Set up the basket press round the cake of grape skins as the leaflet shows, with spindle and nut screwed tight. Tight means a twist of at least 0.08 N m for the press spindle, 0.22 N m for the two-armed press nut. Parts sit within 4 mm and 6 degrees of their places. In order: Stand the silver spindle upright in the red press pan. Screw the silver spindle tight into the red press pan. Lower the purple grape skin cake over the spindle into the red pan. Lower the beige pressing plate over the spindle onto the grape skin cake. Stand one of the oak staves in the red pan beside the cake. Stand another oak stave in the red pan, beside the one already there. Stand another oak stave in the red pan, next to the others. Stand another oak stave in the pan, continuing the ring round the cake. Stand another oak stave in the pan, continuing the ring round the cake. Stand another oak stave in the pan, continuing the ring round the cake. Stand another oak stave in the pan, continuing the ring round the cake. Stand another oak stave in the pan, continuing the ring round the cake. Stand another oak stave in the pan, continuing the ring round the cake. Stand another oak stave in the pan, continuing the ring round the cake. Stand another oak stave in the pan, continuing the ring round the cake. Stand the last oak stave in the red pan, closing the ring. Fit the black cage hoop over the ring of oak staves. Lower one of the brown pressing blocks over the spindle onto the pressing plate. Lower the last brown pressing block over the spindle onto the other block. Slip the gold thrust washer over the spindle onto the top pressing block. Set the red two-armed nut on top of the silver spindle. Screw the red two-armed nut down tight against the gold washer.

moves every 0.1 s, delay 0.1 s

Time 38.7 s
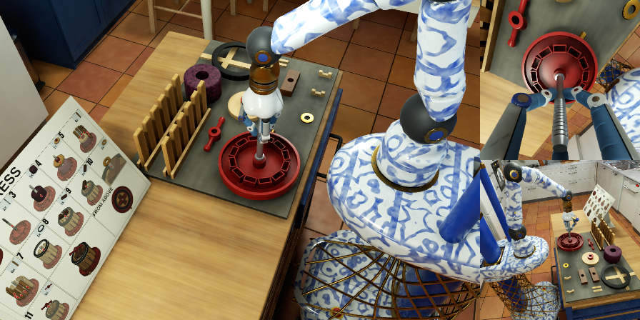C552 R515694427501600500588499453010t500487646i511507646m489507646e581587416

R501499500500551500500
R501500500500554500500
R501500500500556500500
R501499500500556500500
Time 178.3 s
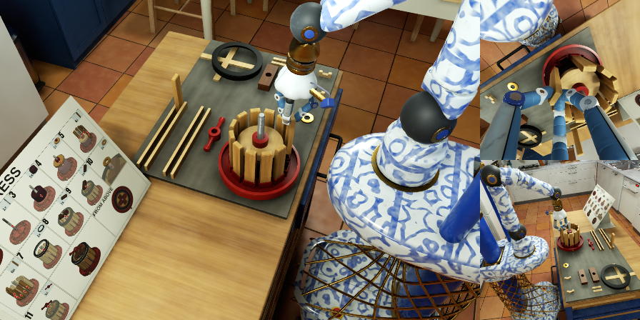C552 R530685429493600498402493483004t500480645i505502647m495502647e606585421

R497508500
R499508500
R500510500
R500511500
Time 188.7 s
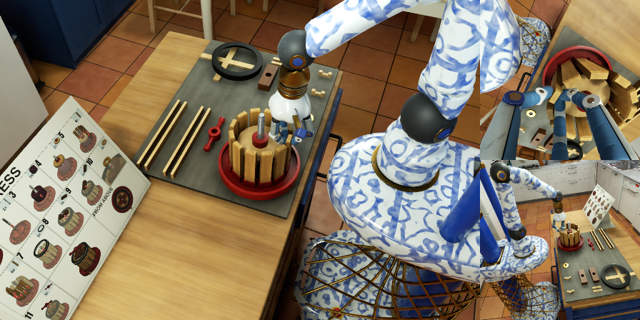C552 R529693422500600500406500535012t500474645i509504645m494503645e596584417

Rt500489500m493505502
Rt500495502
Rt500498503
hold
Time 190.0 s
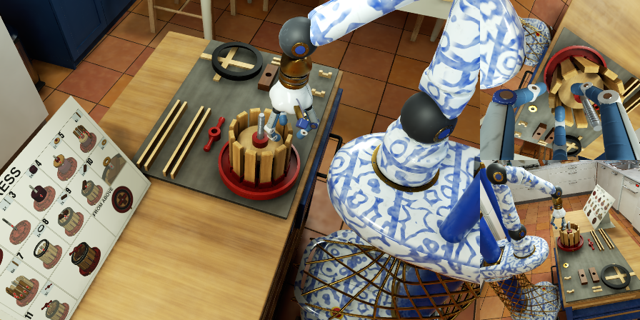C552 R528681422499600500406499535056t500463646i530517647m470518647e604584421

R489472543501495500500t500482500i517510500m483509500
R485490556501493500500t500482500i517510500m483509500
R483505563501491500500t500482500i517510500m483509500
R483511565501491501500t500484500i516509499m484510499
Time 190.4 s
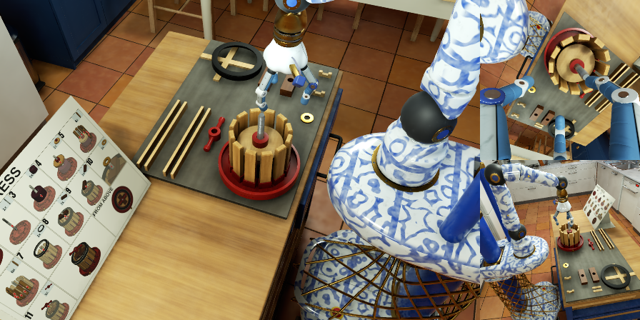C552 R523671442499600500404499527102t500440647i551529647m449529647e596584419

R483512565502492501500t500482500i516509499m484510499
R484513565502492501500t500487500i512507499m487508499e446512499
R483513567502491502500e444517506
R483512566502491502500t500496500i503502500
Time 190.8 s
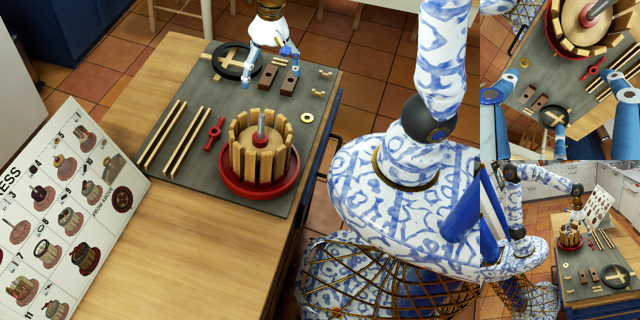C552 R516676469498600500401498514142t500420647i569540646m430541646e573590419

R484512566502492502500t500499500
R484513566502492502500
R484514566502491502500
R485517563502492502500
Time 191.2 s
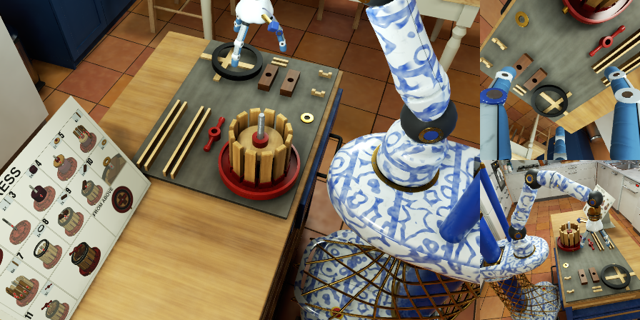C552 R508681497496600500400496501142t500418647i571541646m429541646e554602434

R485522560502492502500
R487532551502493502500
R490541542502494502500
R492547532502495502500
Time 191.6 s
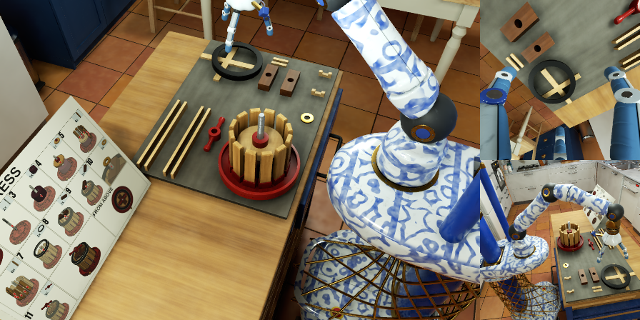C552 R502692521495600501401495490142t500419647i571541646m429541646e546618453

R494548524502497502500
R496539516501498502500e492523513
R498527511
R499515506501499501500
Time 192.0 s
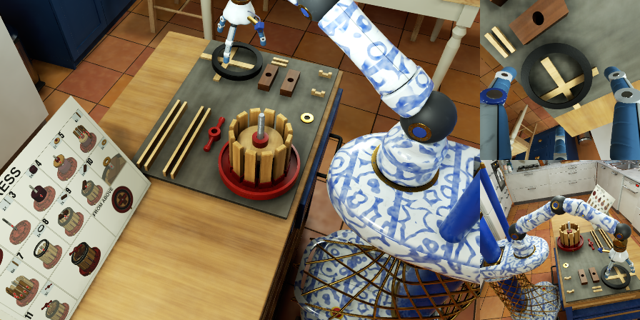C552 R500710530493600502401494484142t500419647i571541646m429541646e542629461

hold
hold
hold
Rt500499500
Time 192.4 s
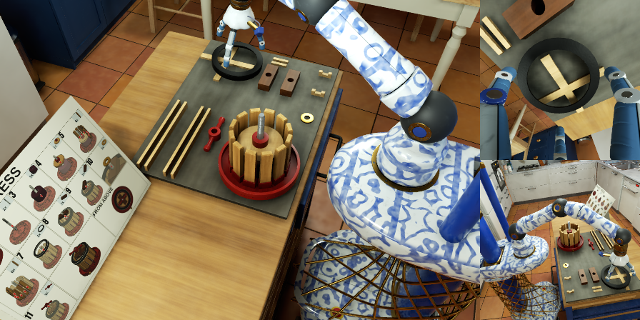C552 R499713531493600503402493484142t500418647i571541646m429541646e542629461

Rt500495497i504502498m496502498
Rt500486492i512507493m488507493
Rt500478485i520511486m481511486
Rt500478483i520512484m480511484
Ri514508488m486508488
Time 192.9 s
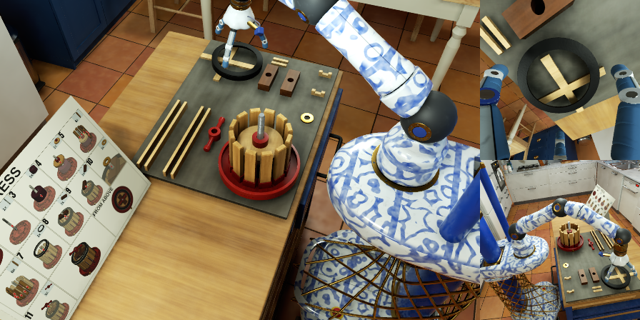C552 R499713531493600503402493484142t500401636i585549638m415549638e542629461

hold
hold
hold
R501507499t500503502i497498502m503498502
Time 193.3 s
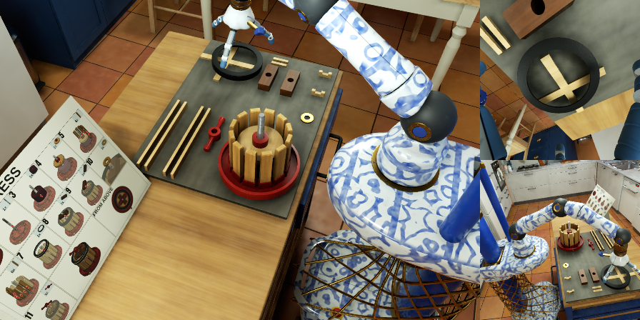C552 R499713531493600503402493484142t500391627i595555629m405555629e542629461

R501514499t500505504i495497503m505497503
R501520499t500505504i495497503m505497503
R501523499501500499500t500505504i496498502m504498502
R501521499t500502501i497498502m503498502
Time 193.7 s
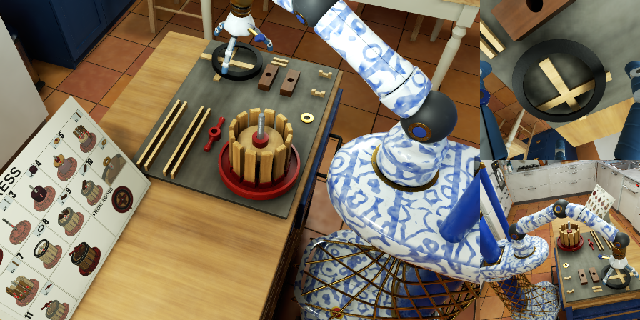C552 R500721531493600503402494484142t500397631i588551634m412551634e541632461

R500516499500500500500t500506504i491495506m509495506
R500508500t500499500i500500501m501500501
Rt500502502i496498503m504498503
Rt500499500i504503497m495503497
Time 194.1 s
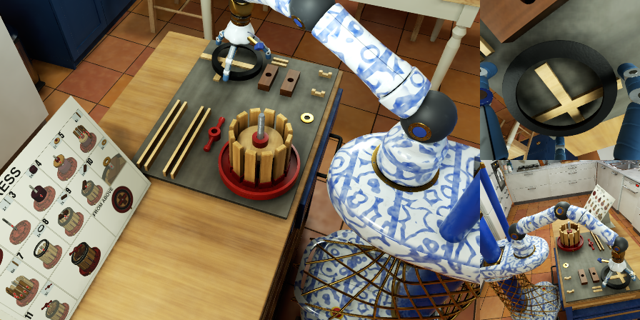C552 R500725531493600503402494484142t500399634i584548637m416548637e540634462

Rm496502497
Rt500502502i498499502m502499502
Rt500505504i495497504m506497505
Rt500505504m503498502
Rt500505504i495497504m506497504
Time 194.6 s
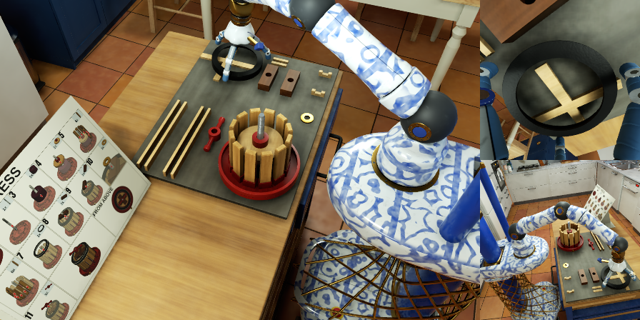C552 R500725531493600503402494484142t500402636i582548638m417548638e540634462

Rt500505503i496497503m505497504
Rt500505503i496497503m504498503
Rt500505503i496497503m504498503
Ri501500500m504497503
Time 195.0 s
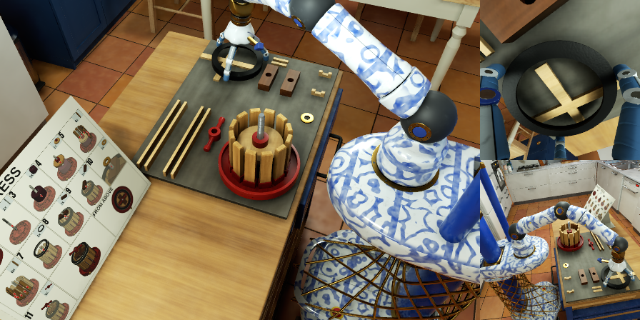C552 R500725531493600503402494484142t500408640i578545641m422545642e540634462

Rt500503502m504497503
Rt500502501i493496503m506496503
Rt500512505i477487509m519489507
Rt500523507i463479510m533481508
Rt500527508i461477509m538479508
Rm536480507
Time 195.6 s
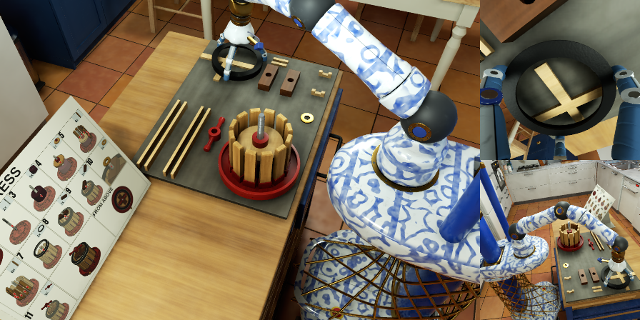C552 R500725531493600503402494484142t500412643i575544643m427543644e540634462

Rt500526507
Ri463477508m535479507
Rm534479507
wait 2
Ri463476508
hold
R501498500
R501494500
R500490500i464475508
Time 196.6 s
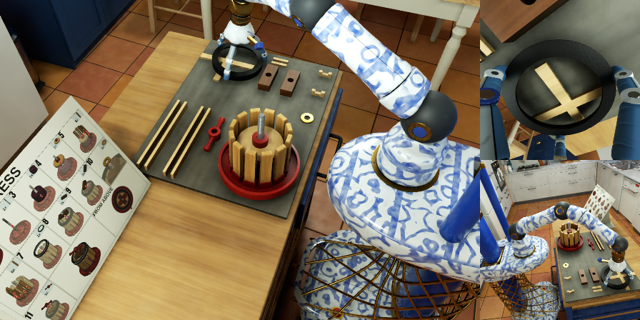C552 R500725531493600503402494484142t500411642i575544643m427542644e541633462

R500487500
R500490500
R500494500
Rm533480507
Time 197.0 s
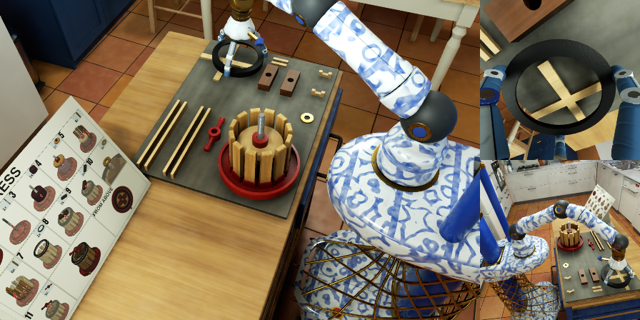C552 R500721531493600503402494484142t500411642i575543643m428542644e541632461

hold
hold
R500494500
R501488499
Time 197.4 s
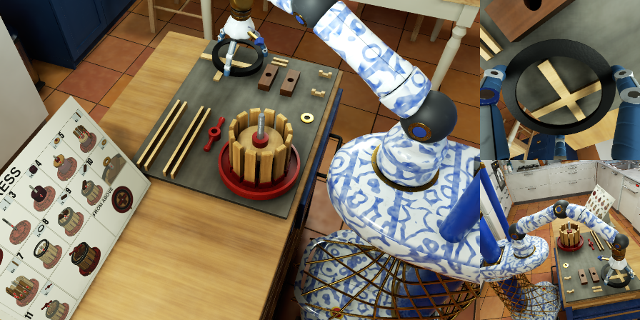C552 R500720531493600503402494484142t500411642i575543643m428542644e541631461

R501481495
R502476488t501527508i464475508m532480507
R503474478500500499500
R504475469
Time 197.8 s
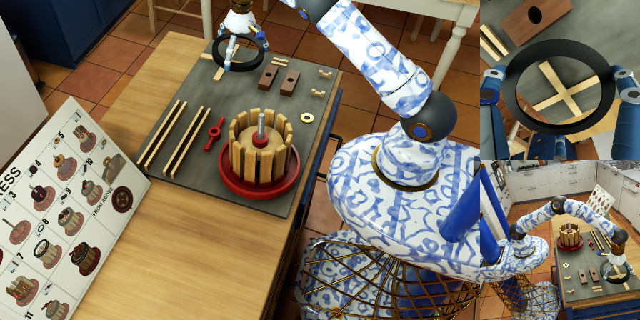C552 R501711526493600503401494484142t500411642i575543643m428542644e543623456

R504476465499500499500t501528508i465474508m531480507e504473470
R504476465
R504477465
R505476464499499498500
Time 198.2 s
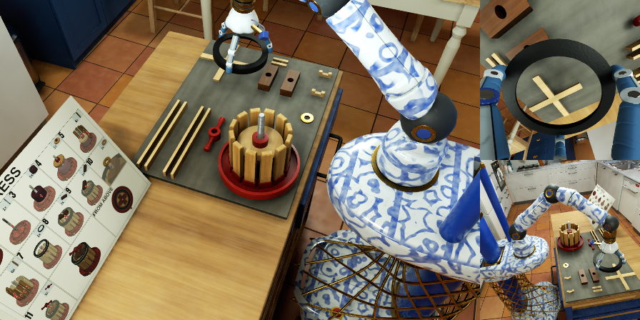C552 R502701511494600503401494484142t500411642i576542643m428542644e546611443

R505476464t501528508
R505476465t501528508
R505476465t501528508m530480507
R504476464499500498500t501528508
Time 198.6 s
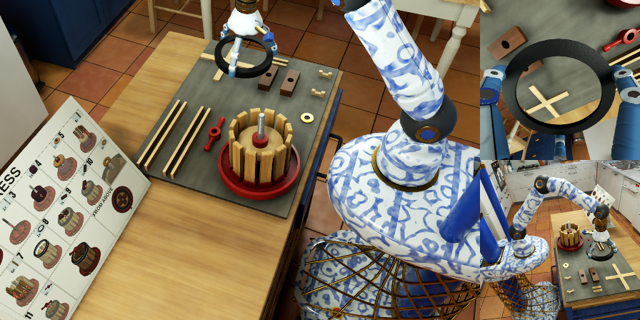C552 R505691495494600503401495484142t500411642i576542643m428542644e554601432

R504476465t501529508
R504476465t501529508
R505476465499500499500t502529508
R505476464t502529508m529480507e521487482
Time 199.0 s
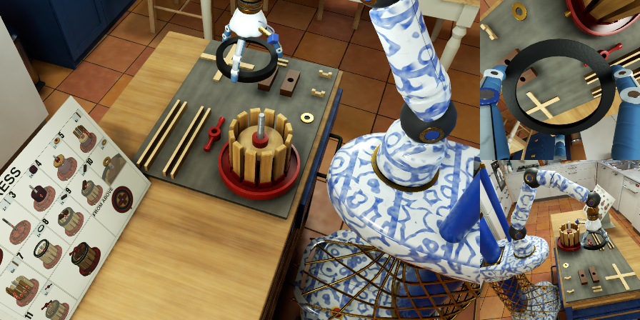C552 R507682480496600502401496484142t500411642i576542643m428542644e563594423

R505478464499500498500t502529508
R505479463t502529508i465474508
R505482463t502529508m529481507
R504484462499500499500t502529508
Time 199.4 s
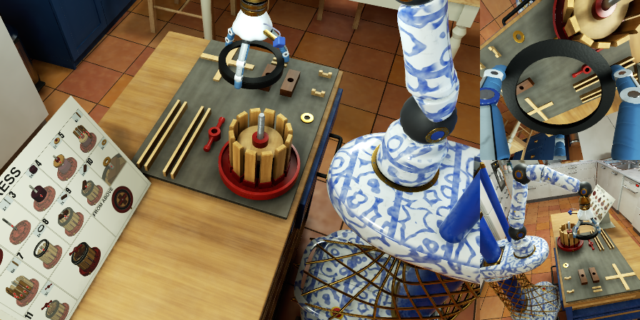C552 R509673464497600502401497484142t500411642i575542643m427541644e575589417

R504488461t502529508
R505491461499500498500t502529508i465473508m528481507
R505494463t502529508
R505498463t502529508
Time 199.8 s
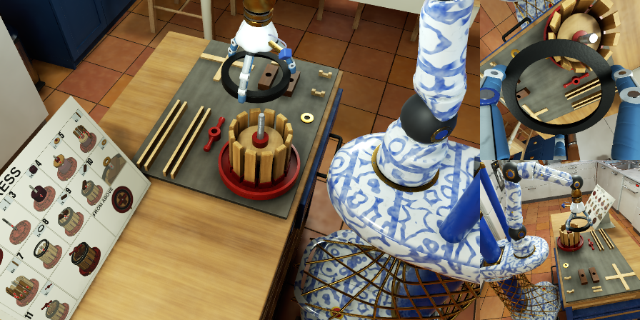C552 R511670447499600501401499484142t500411642i575542643m427541644e584586416

R505500466499500499500t502530508
R504501469t502530508
R503503473t502530508m527481507
R503504475t502530508
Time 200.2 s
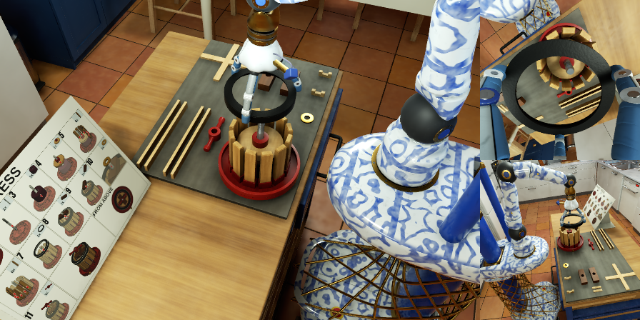C552 R513671433499600501401500484142t500411642i575542643m427541644e589585416

R503503481t502530508m527482507
R502502487t502530508
R501500493t502530508
Rt502530508
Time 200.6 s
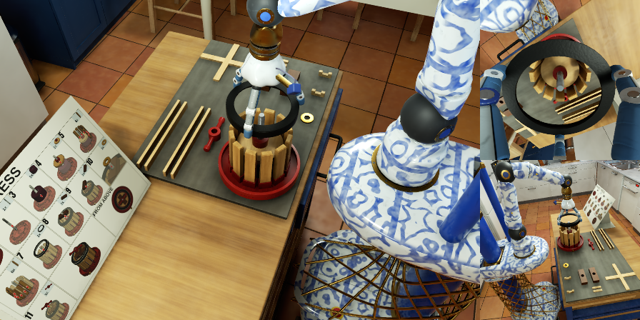C552 R514673427500600501401500484142t500411642i575542643m427541644e591585416

R500498501499500500500t502530508m526482507
R500499501t502530508
Rt502530508
Rt502530508i465472508
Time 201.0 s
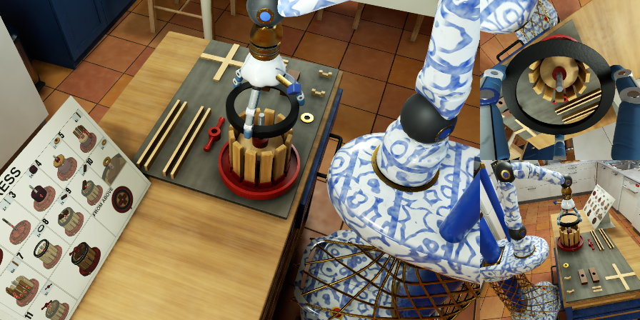C552 R514673427500600500401500484142t500411642i575542643m427541644e591585416

Rt502531508
R500502500t502531508
R500509499500500499500t502531508m525483507
R500516499t502531508
R500522500t502531508
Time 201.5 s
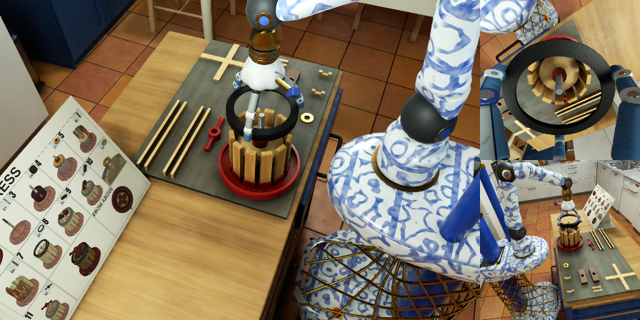C552 R514677427501600500401501484142t500411642i575542643m427541644e588585415

R500522501t502531508
R500518500t502531508
R500512500t502531508
Rt502531508m524483507
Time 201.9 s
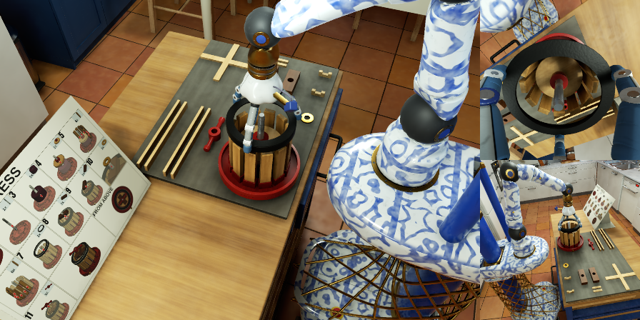C552 R513686427501600500401501484142t500411642i575542643m427541644e584586413

Rt502531508
Rt502531508
Rt502531508i466472507
R500501499t502531508
R501504499t502531508
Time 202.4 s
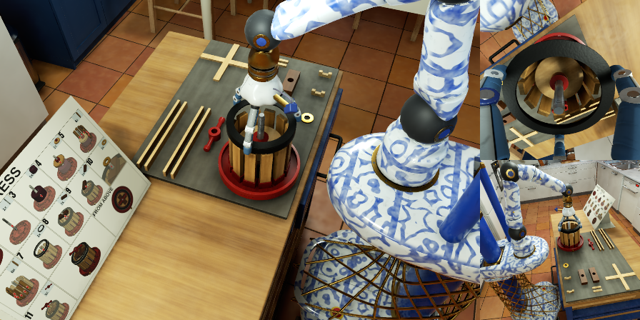C552 R514686427500600500401500484142t500411642i575542643m427541644e584586413

R501506500t502532508
R500506500t502532508
R500506500t502532508m523484506
R500506500t502532508
